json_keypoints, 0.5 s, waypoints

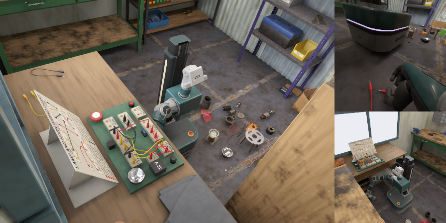R 332 -304 64, -44 -15 -88, -33 94 0, 9, tips 17 30 106, 18 64 108, 6 44 75, -10 40 66, -22 39 59. Base. Camera 867 -892 1791, -49 46 -74, 56 81 14
{"arm": {"points": [385.1, -285.4, 170.4, 337.1, -317.5, 64.2, 327.6, -290.1, 64.2], "thumb": [17.4, 29.9, 106.3], "index": [17.6, 64.2, 107.9], "middle": [6.3, 43.6, 74.6], "ring": [-10.1, 40.3, 66.2], "little": [-21.7, 39.2, 59.1]}, "base": [0.0, 0.0, 0.000]}

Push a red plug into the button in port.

{"arm": {"points": [381.5, -281.6, 123.0, 332.8, -314.9, 17.5, 322.8, -287.3, 17.5], "thumb": [17.4, 30.0, 106.3], "index": [17.5, 63.8, 107.8], "middle": [6.3, 44.0, 74.4], "little": [-21.5, 39.2, 59.2]}, "base": [-0.1, -0.1, 0.000]}
